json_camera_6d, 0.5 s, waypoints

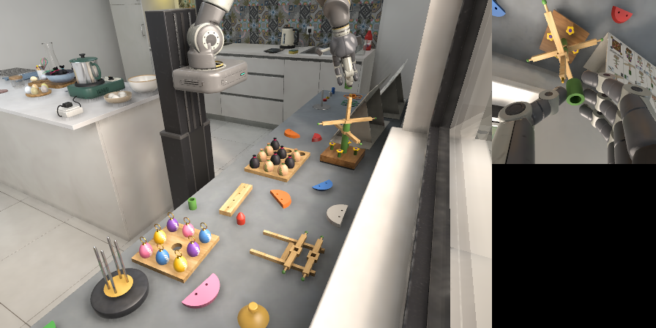R 404 -333 1223, 31 81 50, 11 -55 83, 23, tips 0 -22 175, 30 20 177, 0 23 179, -30 20 177. Base. Camera 1451, -3 -88 -48
{"arm": {"position": [0.404, -0.333, 1.223], "rotation": [-0.945, 0.197, 0.261, 0.112, -0.553, 0.825], "gripper": 0.023, "thumb": [0.000, -0.022, 0.175], "index": [0.030, 0.020, 0.177], "middle": [0.000, 0.023, 0.179], "ring": [-0.030, 0.020, 0.177]}, "base": [0.000, 0.000, 0.000]}

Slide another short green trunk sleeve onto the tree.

{"arm": {"position": [0.412, -0.317, 1.208], "rotation": [-0.944, 0.199, 0.262, 0.113, -0.553, 0.826], "gripper": 0.008, "thumb": [0.000, -0.018, 0.174], "index": [0.030, 0.021, 0.177], "middle": [0.000, 0.017, 0.177], "ring": [-0.030, 0.020, 0.177]}, "base": [0.000, 0.000, 0.000]}
